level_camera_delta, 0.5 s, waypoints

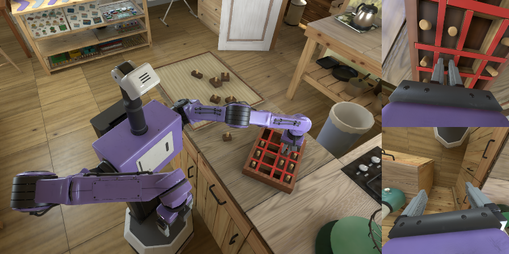R -46 730 268, 0 100 0, 64 0 77, 94. L 483 993 707, 0 100 0, -88 0 48, 14. Base. Camera 1067, 0 75 66, 100 0 0

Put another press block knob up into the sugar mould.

R500500500500502500500 L500506500500501500495 B500500499
